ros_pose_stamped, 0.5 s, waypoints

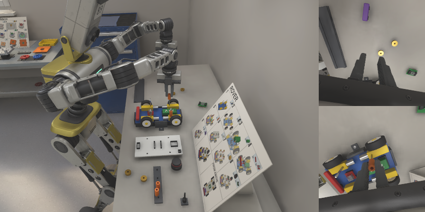R 409 131 126, 0 0 -100, 99 16 0, 14. L 330 360 181, 0 0 -100, 100 1 0, 26. Base. Camera 665 -789 753, -26 76 -59, 95 30 -3
right_pose: {position: {x: 0.4089, y: 0.1305, z: 0.1257}, orientation: {x: -0.648, y: -0.761, z: 0.000, w: 0.001}}
right_gripper: {position: 0.0138}
left_pose: {position: {x: 0.3295, y: 0.3600, z: 0.1815}, orientation: {x: 0.702, y: 0.712, z: -0.001, w: 0.002}}
left_gripper: {position: 0.0260}
base: {forward: 0.0000, left: 0.0000, turn_left: 0.000}

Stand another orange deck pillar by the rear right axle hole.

right_pose: {position: {x: 0.4091, y: 0.1303, z: 0.0871}, orientation: {x: -0.648, y: -0.762, z: 0.000, w: 0.001}}
right_gripper: {position: 0.0000}
left_pose: {position: {x: 0.3297, y: 0.3599, z: 0.1817}, orientation: {x: 0.702, y: 0.712, z: -0.001, w: 0.002}}
base: {forward: -0.0001, left: 0.0000, turn_left: 0.000}
